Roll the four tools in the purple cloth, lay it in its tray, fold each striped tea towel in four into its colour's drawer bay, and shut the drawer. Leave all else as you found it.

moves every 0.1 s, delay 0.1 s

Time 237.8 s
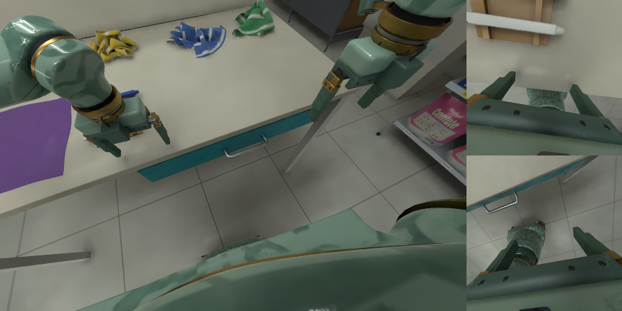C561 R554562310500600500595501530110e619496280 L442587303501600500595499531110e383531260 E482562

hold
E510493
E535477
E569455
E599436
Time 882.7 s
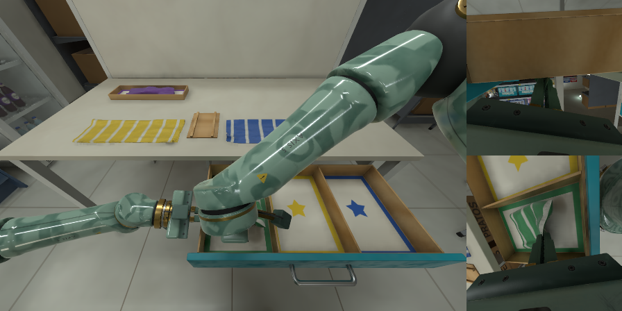C545 R504602293512594532500532405003e554510297 L492606295597523507500471596004e377571260 E500546

R500501499
hold
L500500500
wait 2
L500499499500500500510
hold
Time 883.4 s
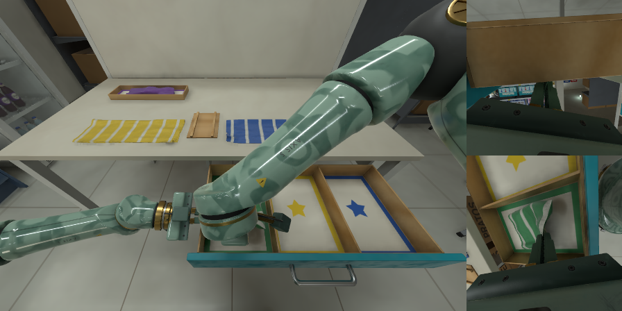C545 R504602293512594532500533405003e554510297 L492606295597523507500471596004e377571260 E500546

hold
L500500500
L500500500500500500511
hold
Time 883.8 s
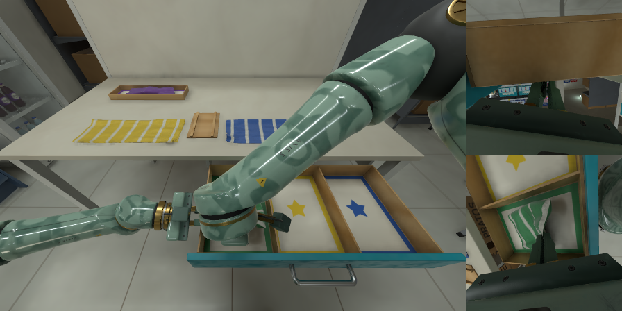C545 R504602293512594532499533405003e554510297 L492606295597523507500471596014e377571260 E500546

L499499499
L494499499
L488498499
L482496498
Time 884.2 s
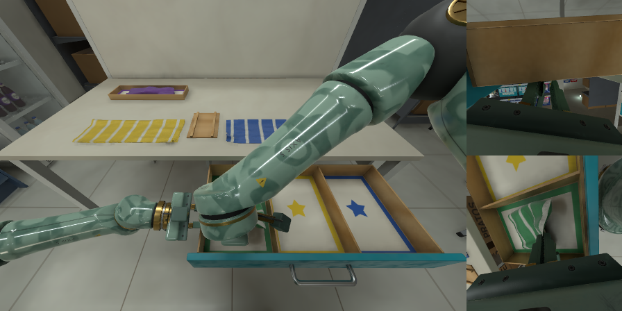C545 R504602293512594532499533405003e553510297 L491606295597523507500471596025e376571259 E500546

R500500499 L477494498
R500503497501500501500 L476493498
R501507495500499502500 L478493499
R501511494500499503500 L482492500
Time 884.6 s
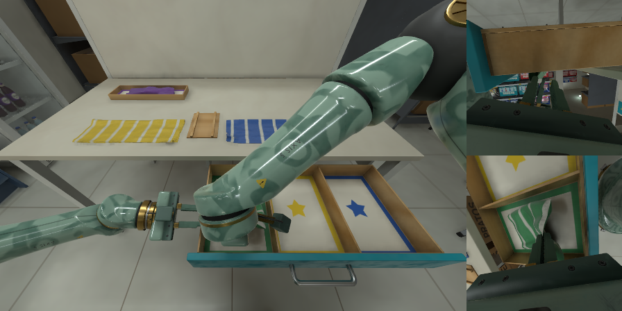C545 R504603293512594533499533406003e553511297 L482604295597523507500471596025e372567253 E500546

R501514493500499503500 L486491500
R500516492499499503500 L488490500
R500517493499499504500 L488490501
R500517494499499503500 L488488502
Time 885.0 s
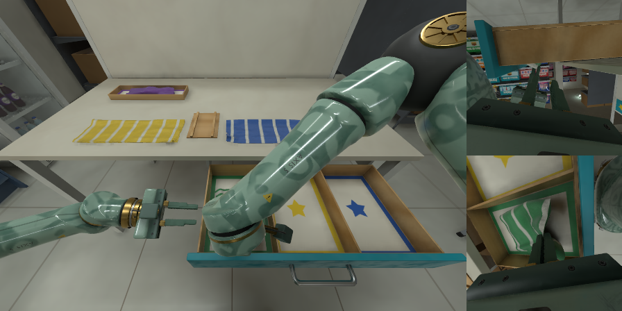C545 R504609290507595532499532405003e554517300 L475600295597523507500471596025e368562248 E500546

R500517495499499503500 L489488503e495487497
R500516496498499502500 L490488503
R501516497498499502500 L491488503
R500515497498499502500 L493489502
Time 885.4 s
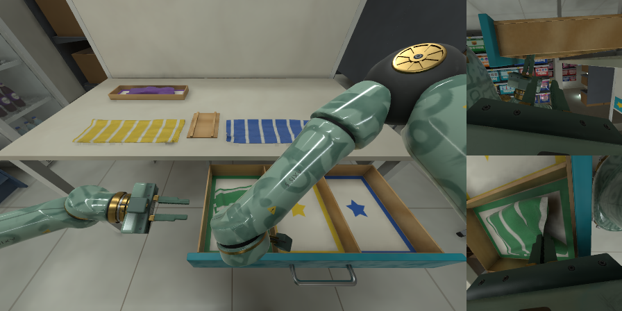C545 R504616288503595530500530405003e554521301 L470595296597523507500471596025e366558247 E500546

R499514497498500502500 L495491501
R499511498498500502500 L496494501
R500508499 L498496500
L499498500
